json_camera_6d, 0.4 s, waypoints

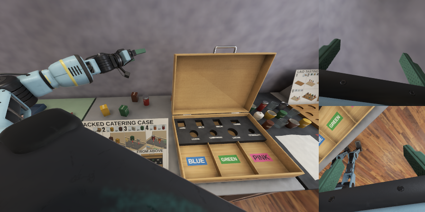R 564 94 206, 0 73 68, 90 30 -32, 110. L -126 -294 615, 63 -49 61, -67 5 74, 110. Base. Head 26 43. Camera 1447, 0 -73 -68
{"right": {"position": [0.564, 0.094, 0.206], "rotation": [0.434, -0.616, 0.658, 0.901, 0.297, -0.316], "gripper": 0.110}, "left": {"position": [-0.126, -0.294, 0.615], "rotation": [0.392, 0.870, 0.299, -0.673, 0.050, 0.738], "gripper": 0.110}, "base": [0.000, 0.000, 0.000], "head": [0.449, 0.751]}

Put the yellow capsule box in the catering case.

{"right": {"position": [0.564, 0.094, 0.206], "rotation": [0.434, -0.615, 0.658, 0.901, 0.297, -0.316], "gripper": 0.110}, "left": {"position": [-0.200, -0.279, 0.677], "rotation": [0.767, 0.633, -0.104, -0.497, 0.689, 0.527], "gripper": 0.110}, "base": [0.000, 0.000, 0.000], "head": [0.448, 0.752]}
